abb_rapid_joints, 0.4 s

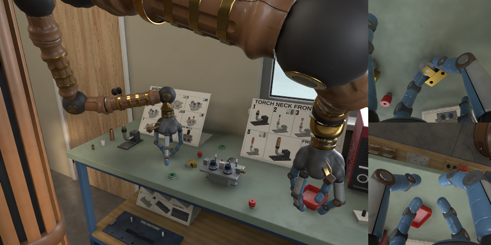R joints 78 78 -117 96 73 -66 -57, 566 -539 128, 0 0 -100, 15 99 0, 50, tips 0 -35 179, 35 0 179, 0 35 178, -35 0 179. L joints 66 23 -99 103 23 -98 -2, 530 140 36, 0 0 -100, -77 63 0, 22, tips 0 21 179, 119 0 176, 0 -21 179, -122 0 175. Torso joints 582. Base. Camera -91 -793 606, 57 74 -35, 79 -61 -1
T_ROB_R: MoveAbsJ [77.7,77.5,-116.6,95.8,73.5,-65.5,-56.5], vmax, fine, tool0;
T_ROB_R: g_MoveTo 50.3;
T_ROB_R: Set_thumb [0.0,-34.9,178.9];
T_ROB_R: Set_index [35.2,0.4,179.1];
T_ROB_R: Set_middle [0.0,35.0,178.5];
T_ROB_R: Set_ring [-35.0,0.0,178.5];
T_ROB_L: MoveAbsJ [66.2,23.0,-98.8,103.2,23.1,-98.5,-2.3], vmax, fine, tool0;
T_ROB_L: g_MoveTo 22.3;
T_ROB_L: Set_thumb [0.0,21.0,178.8];
T_ROB_L: Set_index [118.6,0.0,176.2];
T_ROB_L: Set_middle [-0.2,-20.8,178.6];
T_ROB_L: Set_ring [-122.1,0.0,175.3];
Set_torso [582.0];
Set_base [0.0,0.0,0.0];

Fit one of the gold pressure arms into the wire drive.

T_ROB_R: MoveAbsJ [77.7,77.6,-116.5,95.9,73.6,-65.6,-56.5], vmax, fine, tool0;
T_ROB_R: g_MoveTo 50.2;
T_ROB_R: Set_thumb [0.0,-34.5,179.0];
T_ROB_R: Set_index [35.2,0.4,178.7];
T_ROB_R: Set_middle [0.0,35.6,178.7];
T_ROB_R: Set_ring [-35.3,0.0,178.7];
T_ROB_L: MoveAbsJ [48.0,27.5,-89.3,103.0,28.3,-101.8,1.2], vmax, fine, tool0;
T_ROB_L: g_MoveTo 6.8;
T_ROB_L: Set_thumb [0.0,3.0,167.8];
T_ROB_L: Set_index [117.1,0.0,177.0];
T_ROB_L: Set_middle [-0.2,4.2,162.6];
T_ROB_L: Set_ring [-128.5,0.0,170.5];
Set_torso [580.7];
Set_base [0.1,-0.1,0.0];
